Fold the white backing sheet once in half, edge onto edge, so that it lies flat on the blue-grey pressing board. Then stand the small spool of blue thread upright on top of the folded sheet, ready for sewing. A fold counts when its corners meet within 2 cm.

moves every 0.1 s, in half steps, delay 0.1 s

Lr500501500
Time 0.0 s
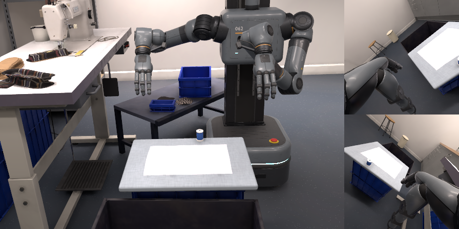C523 R467618606500600499496499400096t517487622i529606624m506607625r482607621e474595717 L574614568500600500505500600096t517513622i529394623m506393625r482393621e623631631

R506500492500496500500t500506502i499494501m500494500r501494500 L504498498500504500500t500495502i499506501m500506500r501506500
R513500480500488500500t500511502i499489501m500488500r501488500 L511498493497510500500t500489502i499511501m500512500r501512500e520500490
R524500463500478500500t500512501i499489501m500488500r501488500 L518496486497516500500i499511501m500512500r501512500e536500483
R537500450503470500500t500512500i499488500m500488500r501489500 L525494481497522500500t500489500i499512500m500512500r501512500e547496479
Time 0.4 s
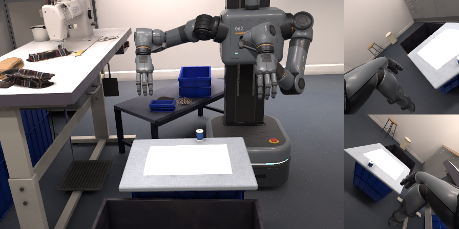C523 R469618603501600500502500400086t517495624i528597625m506598625r483598621e472595715 L576614567500600499510501599086t517505624i528403625m506402625r483402621e625631631

R540502442503468500500t500510500i499488500m500488500r501488500 L529492477497524500500t500490500i499512500m500512500r501512500e556494478
R543502439500466500500t500511500i499489500m500488500r501488500 L531494476496526502500t500490500i499511500m500512500r501512500e560494479
R544502438500464500500t500505500i500499500m500499500r501494500 L530494478496526502500t500489500i499511500m500512500r501512500e560494481
R544502441501464498500t500514499i500495500m500498500r500496500 L529492479496526502500t500490500i499506500m500510500r501506500e559490483
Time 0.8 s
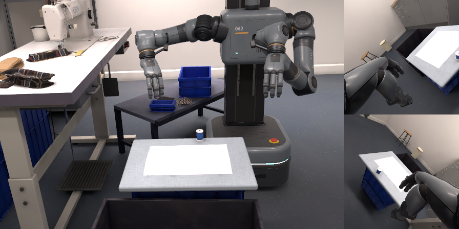C523 R478619590500600502527501404059t517508624i527583625m506584625r484584621e465589702 L582612562499600496529504596060t517493624i527417625m506416625r484417621e637630626

R544500441501466498500t500502500m500496500r500497500 L530492478498526503500t500491500i500505500m500505500r500505500e560486486
R545500439500466500500t500502500m500495500 L530492478498526503500t500501500i500501500m500501500r500503500e550488491
R544502441500466500500t500503500m500499500 L530492478496526502500t500494499i499507499m500503499r500503500
R542502444498466499500t501514498i500493499m500498499 L529494479496526502500t500499500i500503500m500502500
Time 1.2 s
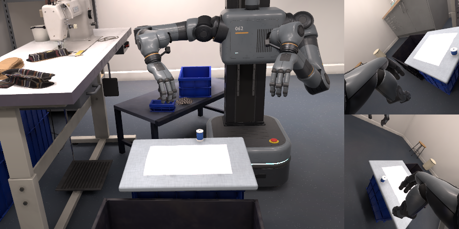C523 R487619577499600503551503414051t517513624i527580625m506581625r484580621e460579686 L588611557497600494547507588046t517486624i526423625m506423625r485423621e649627623

R539502444498468499500t500499500i500501500m500499500e502500423 L528496481499524502500t500495500i500503500m500502500
R540502442500468500500i500502500e507536414 L529494479499524502500t501486498i499507499m500504500
R544502441500466500500e516556406 L529492477498526503500t500499500i500499500m500499500
R545500439500464500500e524552405 L530492478498526503500m500499500
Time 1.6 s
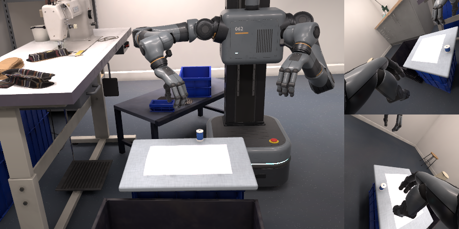C523 R495620565498600504571504429048t517515624i527579625m506581625r484580621e460578668 L595609552495600493564509577031t518476623i526430624m506427624r485424621e654626622

R547500440500464500500t500499500 L530494478498526503500
R544500441499466502500 L530494478498526503500
R544500441499466502500 L530494478498526503500
R544500441499466502500 L530494478498526503500
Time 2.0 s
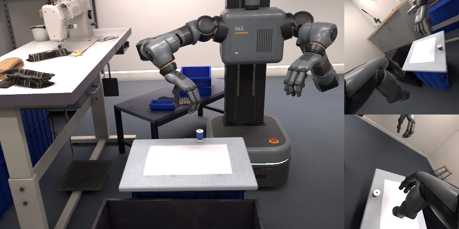C523 R505620552496600503587505451050t517514624i527580625m506581625r484580621e467587647 L601608547491599493578512562039t517481624i526425625m506425624r485424621e658624621

R544500441499464502500 L526494480498522503500
R543502442499466502500 L518496486499516502500
R543502442500466500500 L511498493500508500500
R543500442502466501500
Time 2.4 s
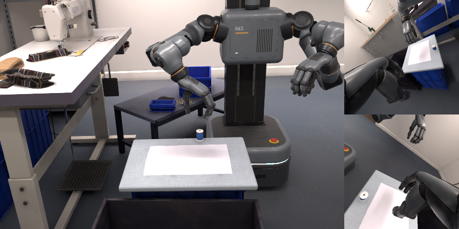C523 R514621538495600502597506476050t517514624i527580625m506581625r484580621e479589628 L606607544488599493586514550040t517481624i526425625m506425624r485424621e660621618

R537500450500470503500
R527500465499480502500
R515500481497490500500
R503500492
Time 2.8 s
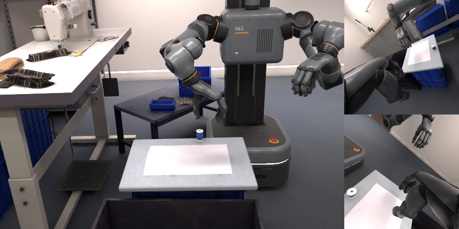C523 R522620529493600502600507495050t517514624i527580625m506581625r484580621e495584613 L606607543488599493586514550040t517481624i526425625m506425624r485424621e660620618

hold
R500500500500500500500
hold
R500500500
R499504502 L500502500
R499512502e499512502 L500512500e500514500
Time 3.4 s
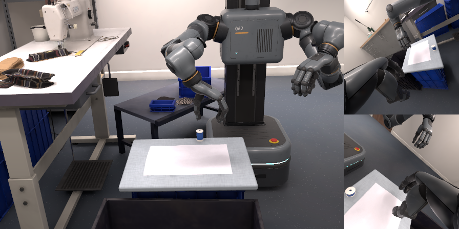C523 R522620528493600501600507496050t517514624i527580625m506581625r484580621e496584612 L606607543488599493586514549040t517481624i526425625m506425624r485424621e660620618

R500526500e500526500 L500526500e500528500
R500540500e500536500 L500540500e499540502
R500550500e500542500 L500550500e501546506
R500548500e500544500 L500548500e502546504
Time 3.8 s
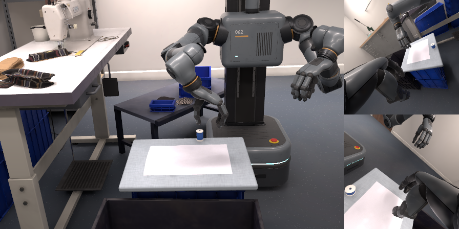C523 R522626528493600501600507496050t517514624i527580625m506581625r484580621e496589612 L606613543488599493586514550040t517481624i526425625m506425624r485424621e660626618

R500544500e500544500 L500544500e502544501
R500540500e500542500 L500540500e500542500
R500538500e500540500 L502538501e500540500
R500538500e501540498 L500540500e500540500
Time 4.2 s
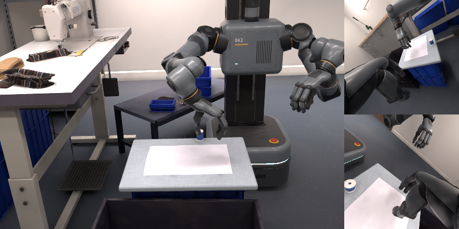C523 R522637528493600501600507496050t517514624i527580625m506581625r484580621e496599612 L606623543488599493586514550040t517481624i526425625m506425624r485424621e660635619

R500538500e500540500 L500540500e500540500
R500540500e500540500 L500540500e500542500
R500540500e500540500 L500538500e500540500
R500534500e500538500 L500534500e500538497
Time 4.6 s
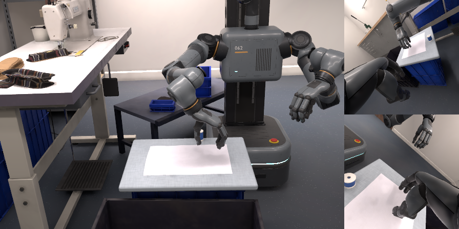C523 R522646528493600501600507496050t517514624i527580625m506581625r484580621e496608612 L606632543488599493586514550040t517481624i526425625m506425624r485424621e660644619

R500522500e500530500 L500522500e499530494
hold
hold
hold
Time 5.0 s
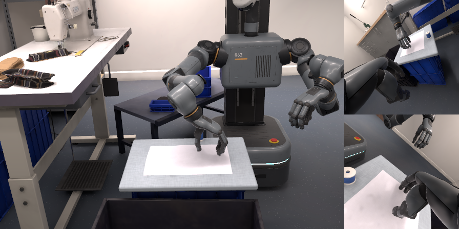C523 R522651528493600501600507496050t517514624i527580625m506581625r484580621e496614612 L606637543488599493586514550040t517481624i526425625m506425624r485424621e660650618

hold
hold
R499506502
R494522501
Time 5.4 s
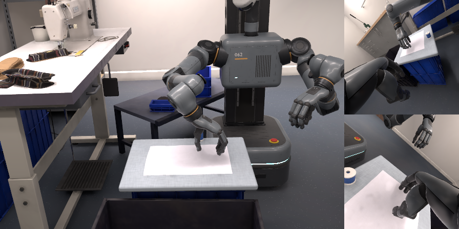C523 R522650528493600501600507496050t517514624i527580625m506581625r484580621e496613612 L606637543488599493586514550040t517481624i526425625m506425624r485424621e660650618

R490536500502500501500
R490536500
R494528501
R497518500
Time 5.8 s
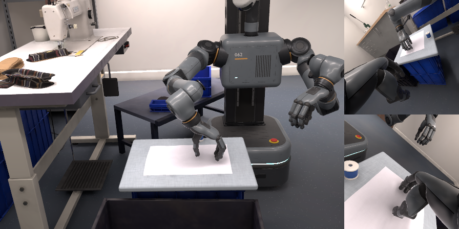C523 R520657528493600502600507496050t517514624i527580625m506581625r484580621e497616612 L606637543488599493586513550040t517481624i526425625m506425624r485424621e660650618

R500516500
R508514499
R521512499m500500501
R535510497500502503500m500502501
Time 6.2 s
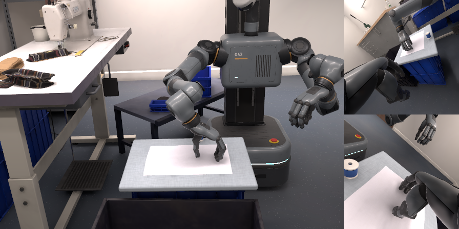C523 R520657528494600501600506496048t517514624i526578624m506578624r484580621e497616612 L606637544488599493586514549040t517481624i526425625m506425624r485424621e660650618

R549510495i500504501
R559510496502504501500i501506501m500505501 L500500500
R566510496 L500502500
R564510497i501508501m500505502
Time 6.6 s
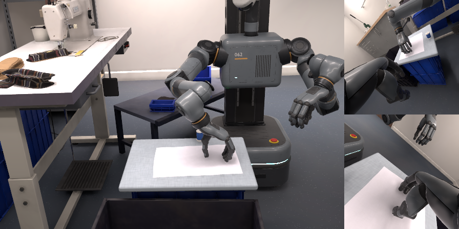C523 R530657527494600502600506494046t517514624i526576624m506577624r484580621e499617611 L606637544488599493586514550040t517481624i526425625m506425624r485424621e660650618

R559512496m500505502
R551512497i501509501
R541512499i501508500m500506501
R530510501i501508500
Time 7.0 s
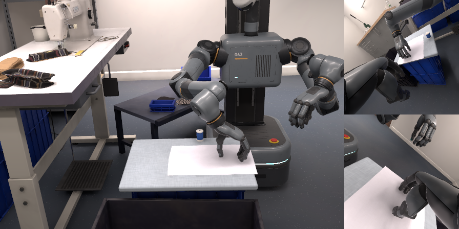C523 R542657526494600502600506493048t517513624i526578625m506578624r484580621e504618609 L606637544488599493586514550040t517481624i526425625m506425624r485424621e660650618

R520510500500500503500m500506501
R513510500
Rm500505501
hold
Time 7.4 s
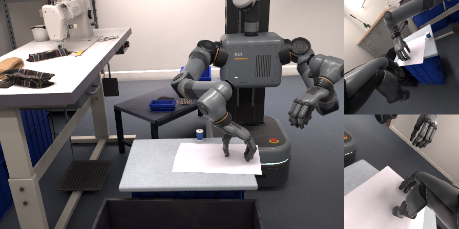C523 R546657526494600501600507493051t517514624i527581625m506580624r484580621e505619608 L606637544488599493586514550040t517481624i526425625m506425624r485424621e660650618

L501500498
R502506501500502503500
R502490501497512508500i500504500
R516478500492516514500i500503500
R552476495490510523500i500498500m500499500
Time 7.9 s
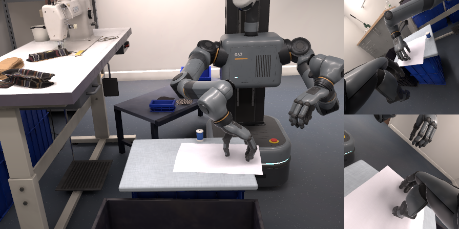C523 R546656526492600501599508489054t517513624i527584625m506583625r484580621e504619609 L606637543488599493586514550040t517481624i526425625m506425624r485424621e660650618

R579486491491502528500i500496500m500496499
R584502490492498529500i500495500
R569518493492496529500
R548532497492494532500m500499500
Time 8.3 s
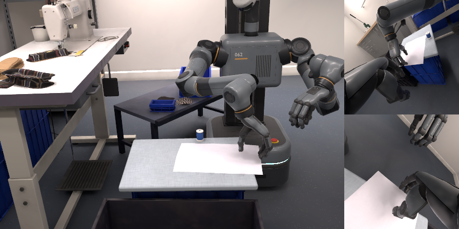C523 R560653524473596495595526485051t517513624i527581625m506581625r484580621e512616605 L606637543488599493586513550040t517481624i526425625m506425624r485424621e660650618

R523536500491494534500
R500530503493494535500
R483522505494494531500
R464512507496496522500
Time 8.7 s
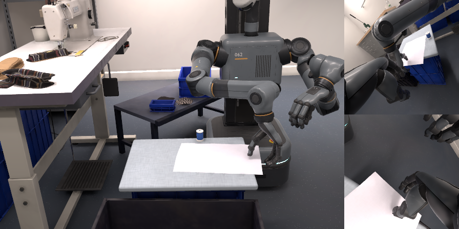C523 R565660524449585488586549486050t517513624i527580625m506580625r484580621e521616603 L606637543488599493586513550040t517481624i526425625m506425624r485424621e660650618

R455504508499498512500
R465500506
R480498502
R492498501500500500500
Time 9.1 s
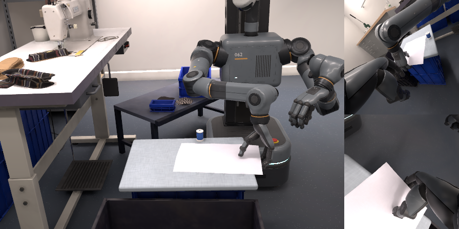C523 R557661525441579486581558487050t517513624i527580625m506580625r484580621e516616604 L606637543488599493586514549040t517481624i526425625m506425624r485424621e660650618

L500500500
hold
hold
R501490498500502500500t500504500i500496500m500496500r500496500
R502482494t500505500i500495500m500495500r500495500
